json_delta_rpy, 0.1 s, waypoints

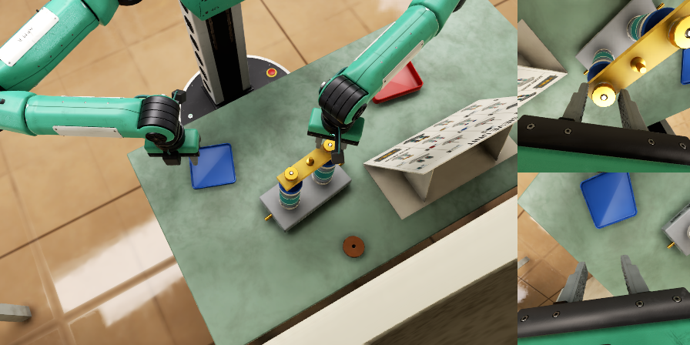R 429 -337 240, -1 0 -100, 52 85 0, 47. L 583 -22 248, -1 0 -100, -71 -70 0, 42. Base. Camera 875 -342 1155, -33 15 -93, 51 86 -5

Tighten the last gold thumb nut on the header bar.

{"right": {"position": {"x": 0.0, "y": 0.4, "z": 0.2}, "rotation": {"roll": -0.1, "pitch": 0.0, "yaw": -0.1}}, "left": {"position": {"x": -0.1, "y": 0.0, "z": 0.0}, "rotation": {"roll": -0.1, "pitch": -0.1, "yaw": 0.0}, "grip": 0.33}, "base": {"forward": -0.1, "left": 0.0, "turn_left": 0.0}}
